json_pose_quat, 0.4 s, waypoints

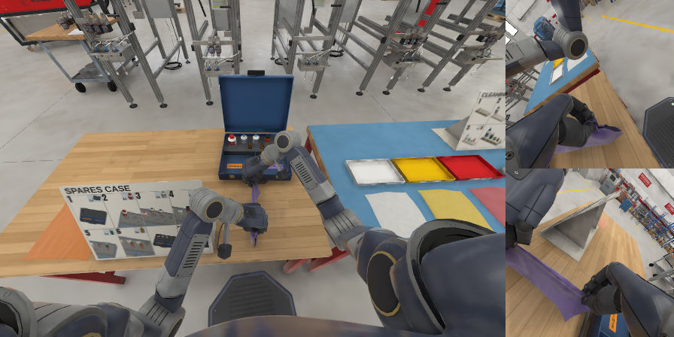R 474 -60 120, 0 0 -100, 10 100 0, 0, tips 17 40 125, 24 51 125, 6 47 125, -10 43 56, -22 42 51. L 288 -43 119, 0 0 -100, -4 100 0, 0, tips 15 -50 120, 23 -57 125, 4 -53 124, -10 -43 56, -22 -42 51. Base. Head -8 52. Camera 108 -11 690, 61 -9 -79, -14 -99 0
{"right": {"position": [0.474, -0.060, 0.120], "rotation": [0.001, -0.049, -0.999, 0.001], "gripper": 0.000, "thumb": [0.017, 0.040, 0.125], "index": [0.024, 0.051, 0.125], "middle": [0.006, 0.047, 0.125], "ring": [-0.010, 0.043, 0.056], "little": [-0.022, 0.042, 0.051]}, "left": {"position": [0.288, -0.043, 0.119], "rotation": [0.001, -0.021, 1.000, 0.002], "gripper": 0.000, "thumb": [0.015, -0.050, 0.120], "index": [0.023, -0.057, 0.125], "middle": [0.004, -0.053, 0.124], "ring": [-0.010, -0.043, 0.056], "little": [-0.022, -0.042, 0.051]}, "base": [0.000, 0.000, 0.000], "head": [-0.139, 0.907]}

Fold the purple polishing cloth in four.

{"right": {"position": [0.473, -0.067, 0.114], "rotation": [0.001, -0.048, -0.999, -0.010], "thumb": [0.022, 0.085, 0.097], "index": [0.017, 0.028, 0.113], "middle": [0.003, 0.026, 0.110], "little": [-0.021, 0.041, 0.052]}, "left": {"position": [0.286, -0.051, 0.113], "rotation": [0.002, -0.022, 1.000, 0.015], "thumb": [0.021, -0.079, 0.100], "index": [0.020, -0.035, 0.115], "middle": [0.005, -0.036, 0.113], "ring": [-0.011, -0.043, 0.056]}, "head": [-0.141, 0.906]}
